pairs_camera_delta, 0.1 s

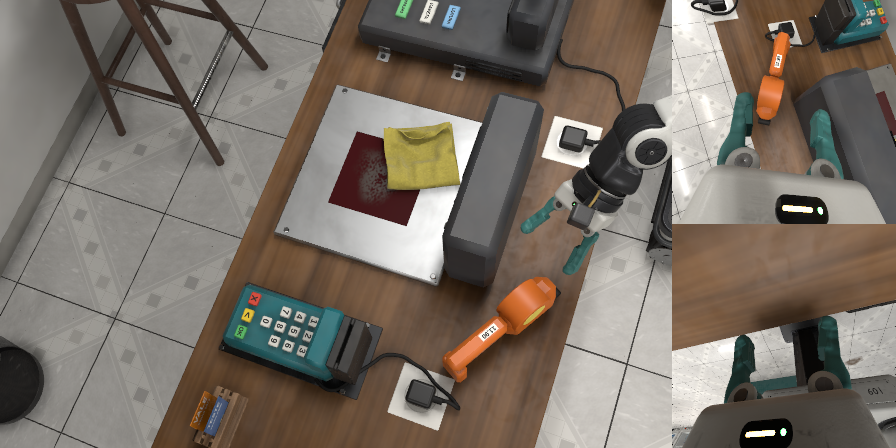R 560 -436 1384, 14 36 92, 36 -89 29, 72. L 292 28 1106, -44 70 56, -62 -69 37, 64. Camera 1256, -14 -36 -92

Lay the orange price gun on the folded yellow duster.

R: position x=+0 y=+0 z=+0 | L: position x=+10 y=+32 z=+22 rotation rx=+0.5 ry=+0.5 rz=-0.3
